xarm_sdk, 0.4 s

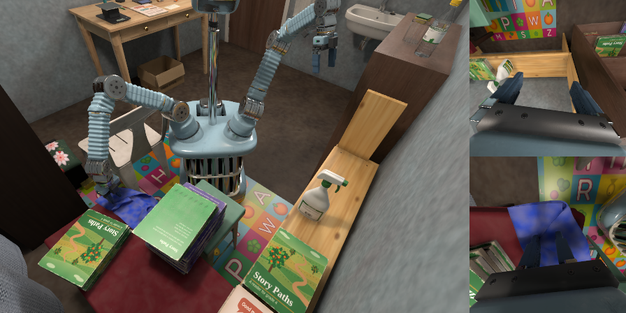R 424 -488 478, 0 0 -100, -82 58 0, 32. L 206 452 1010, 29 17 -94, -50 87 0, 94. Camera 1108 -85 1476, -66 14 -73, 13 99 7
right.set_servo_cartesian([424.3, -487.7, 477.6, 179.8, -0.1, -125.4])
right.set_gripper_position(288)
left.set_servo_cartesian([205.9, 452.0, 1010.4, 179.9, 19.9, -150.1])
left.set_gripper_position(850)

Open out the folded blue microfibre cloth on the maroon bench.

right.set_servo_cartesian([423.4, -488.4, 476.9, 179.9, -0.1, -125.4])
right.set_gripper_position(172)
